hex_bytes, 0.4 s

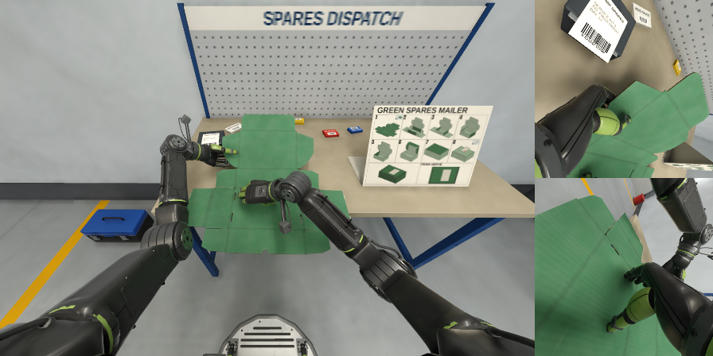R -32 513 390, 1 88 47, -100 -3 8, 95, tips 14 -8 124, 19 102 125, 4 101 126, -13 102 121, -27 98 106. L -128 432 570, 98 18 13, 22 -72 -65, 0, tips 17 -45 123, 20 -57 124, 8 -56 125, -12 -54 122, -28 -55 109. Base. Head 0 45. Camera 532, 0 71 70, 100 0 0

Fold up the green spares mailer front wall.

8018068008008008000A18108037F580D7FE7FD8008008008008008008008008007AD9D279C80F7F9B7CFF88008008007FC7EE80A80080080080080080080380E7F8800800800800800
